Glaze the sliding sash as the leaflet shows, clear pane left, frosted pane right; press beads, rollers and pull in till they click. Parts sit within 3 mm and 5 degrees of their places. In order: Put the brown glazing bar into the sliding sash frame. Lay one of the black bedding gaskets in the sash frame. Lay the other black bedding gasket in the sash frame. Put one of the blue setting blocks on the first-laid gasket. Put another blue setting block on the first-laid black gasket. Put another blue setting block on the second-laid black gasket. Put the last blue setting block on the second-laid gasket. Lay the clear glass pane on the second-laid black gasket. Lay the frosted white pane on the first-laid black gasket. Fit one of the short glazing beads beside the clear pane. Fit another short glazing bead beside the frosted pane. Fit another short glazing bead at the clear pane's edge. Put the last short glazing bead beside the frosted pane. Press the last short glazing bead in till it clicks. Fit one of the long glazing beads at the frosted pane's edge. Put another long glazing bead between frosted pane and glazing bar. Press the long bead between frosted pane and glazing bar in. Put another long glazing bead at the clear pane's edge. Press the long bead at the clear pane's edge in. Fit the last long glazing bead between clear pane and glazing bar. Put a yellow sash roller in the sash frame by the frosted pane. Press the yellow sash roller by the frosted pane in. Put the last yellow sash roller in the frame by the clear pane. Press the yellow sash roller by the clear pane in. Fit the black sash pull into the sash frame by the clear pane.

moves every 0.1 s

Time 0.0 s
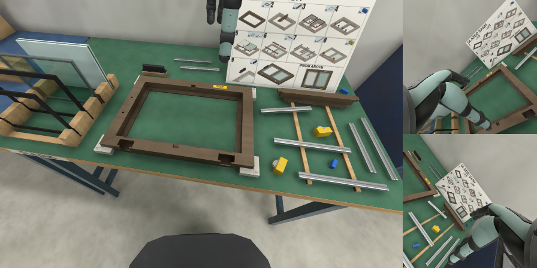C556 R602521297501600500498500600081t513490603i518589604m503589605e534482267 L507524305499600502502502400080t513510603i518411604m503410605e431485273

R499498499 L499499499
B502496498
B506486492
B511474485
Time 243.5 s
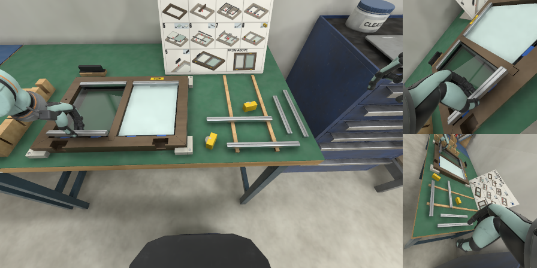C556 R599558315501600501428500569025t513513604i513565606m505537562e633542236 L412595317500598479502479402011t513473604i518449605m503448605e367536244

L501499500
hold
hold
hold
L498500501499498500500
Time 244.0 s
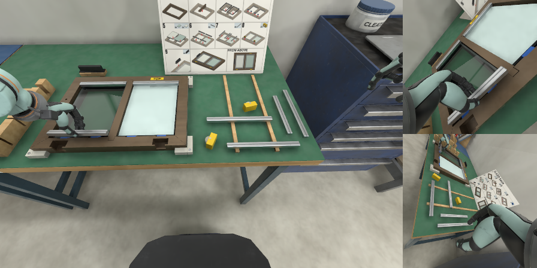C556 R599558315501600501428500569025t513513604i513565606m505537562e633542236 L412595317500598479502479402011t513473604i518449605m503448605e367536244

L496502502499497500500
L496503502499497500500
L498503501
L498501500
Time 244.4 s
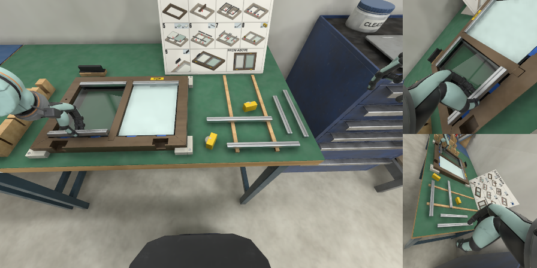C556 R599558315501600501428500569025t513513604i513565606m505537562e633542236 L411597318501597477505477403011t513473604i518449605m503448605e368537245

L497499499
L499499499500500501500
L500500499500500503500t501489497i499508497m500504499
L500500499t500496499i499503499m500501500
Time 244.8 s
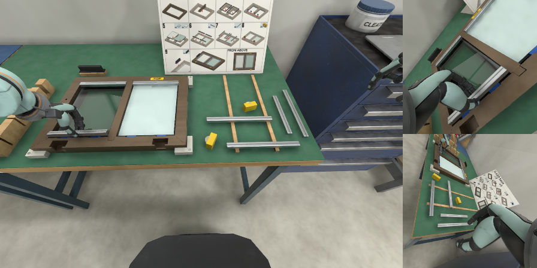C556 R599558315501600501428500569025t513513604i513565606m505537562e633542236 L410597318499597477506477403011t513473604i518449605m503448605e368538246

L500500499t500501500i500499500m500499500
Lt500501500i500498500
L500499498t500501500i500498500m500498500
L500498496t500502500i500497500m500497500
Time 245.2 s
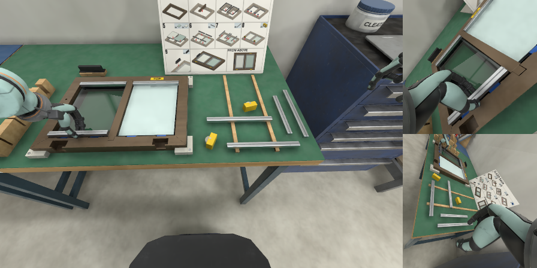C556 R599558315501600501428500569025t513513604i513565606m505537562e633542236 L410597318498597477506477403015t513475605i518447605m503447605e368538246

L500498494t500504500i500495500m500495500
L500498493
L500498494m500498500
L500494498
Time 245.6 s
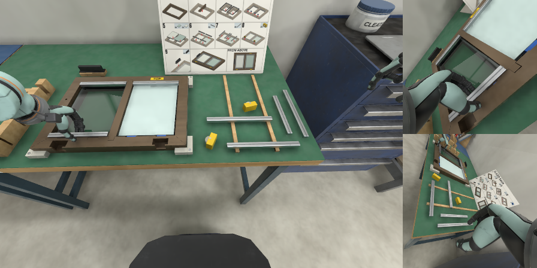C556 R599558315501600501428500569025t513513604i513565606m505537562e633542236 L410597316498597477506477403023t513478605i518443605m503442605e367537244

L499490501
L500490496
L501493489
L501499490
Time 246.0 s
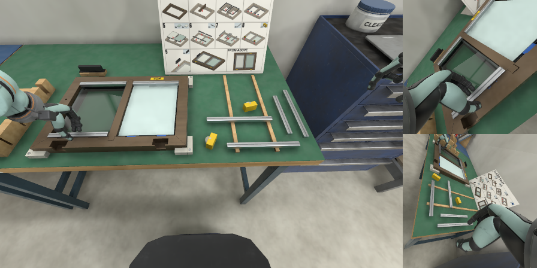C556 R599558315501600501428500569025t513513604i513565606m505537562e633542236 L411594314498597477506477403024t513479605i518442605m503442605e367534242

L500504494
L500506497
L500506497i499500500
hold
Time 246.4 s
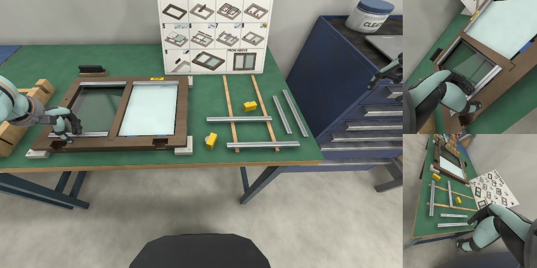C556 R599558315501600501428500569025t513513604i513565606m505537562e633542236 L411595314499598478506478403023t513479605i518443605m503442605e367534242

hold
L499499497
L499494497
L499489498
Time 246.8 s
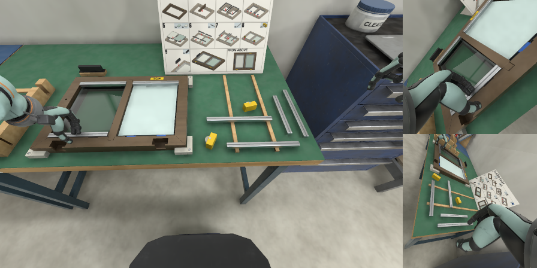C556 R599558315501600501428500569025t513513604i513565606m505537562e633542236 L411594313499597478506478403024t512479605i517442605m503442605e367533241

L500487499
L500492499
hold
hold
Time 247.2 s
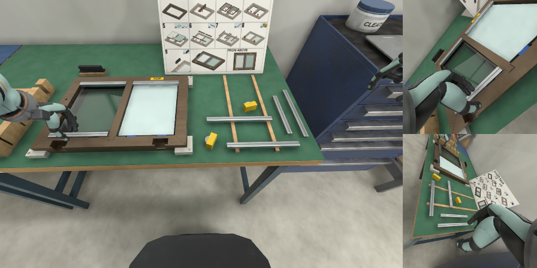C556 R599558315501600501428500569025t513513604i513565606m505537562e633542236 L411591313498597477506477403024t512479605i517442605m503442605e367532241

hold
R493503505500495500500 L497489499502501500500
R486508511500490500500 L494478498504501500500
R482513517500487500500e495500526 L490469498506501499500
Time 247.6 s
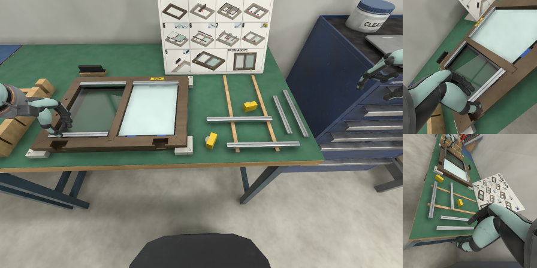C556 R595561319501600501421500562025t513513604i513565606m505537562e632538238 L409585313498598481505481402024t513479605i517442605m503442605e368529238

R478516521501485500500 L486462498508501499500
R474518524501483500500 L484457498509501500500
R473519524501482500500 L483456497509501500500
R473519524501482500500 L484459497508501499500
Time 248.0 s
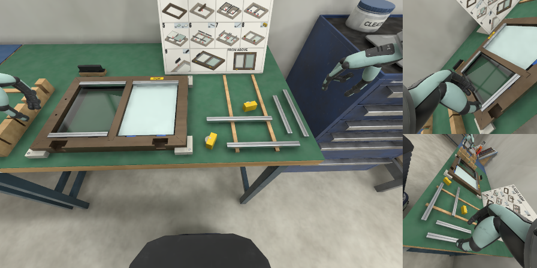C556 R586568328501600501409500542025t513513604i513565606m505537562e628549256 L403569312499600493503493400024t513479605i517442605m503442605e370518225

R474519523501482500500 L486465497507501499500e505490481
R476520521501482500500 L489474498505501500500
R478522519500482500500 L492482498503501500500
R482526517500483500500 L496490499
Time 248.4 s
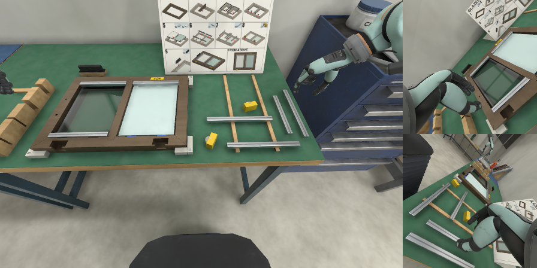C556 R575580339500600500401500512025t513513604i513565606m505537562e618558273 L398557312499600501502501400024t513479605i517442605m503442605e373514219

R486530513501484500500
R492532506501488500500
R497532499501493500500
R501526497
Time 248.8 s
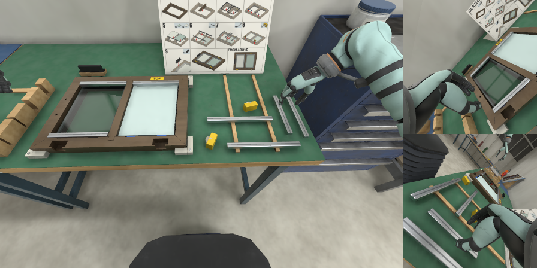C556 R572593342500600501400500497025t513513604i513565606m505537562e612566278 L398556312499600501502501400024t513479605i517442605m503442605e373514218

R502518498
R501509499
hold
R500499499
hold
